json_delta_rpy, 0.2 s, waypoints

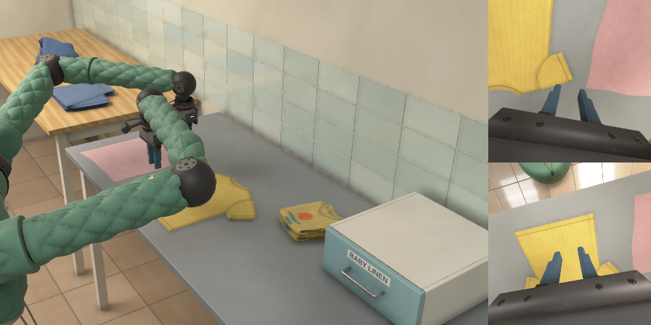R 587 276 149, 0 -1 -100, -29 96 -1, 31. L 731 482 125, 0 0 -100, -25 97 0, 33. Base. Camera 364 -1455 1020, 26 85 -45, 96 -29 1

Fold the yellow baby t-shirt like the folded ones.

{"right": {"position": {"x": -19.3, "y": 23.9, "z": -13.7}, "rotation": {"roll": 0.4, "pitch": -0.1, "yaw": 0.4}, "grip": 0.26}, "left": {"position": {"x": 3.2, "y": -5.7, "z": -11.1}, "rotation": {"roll": -0.1, "pitch": 0.1, "yaw": 1.0}, "grip": 0.27}}
